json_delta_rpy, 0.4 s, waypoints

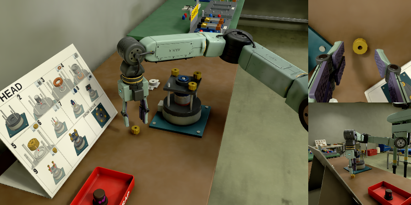R 772 -9 61, 0 0 -100, 70 71 0, 49. Base. Camera 451 714 643, 28 -79 -55, -95 -32 -1

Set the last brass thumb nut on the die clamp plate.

{"arm": {"position": {"x": -0.1, "y": 2.1, "z": -13.8}, "rotation": {"roll": 0.0, "pitch": -0.3, "yaw": 0.9}}, "base": {"forward": -0.1, "left": 0.0, "turn_left": 0.0}}
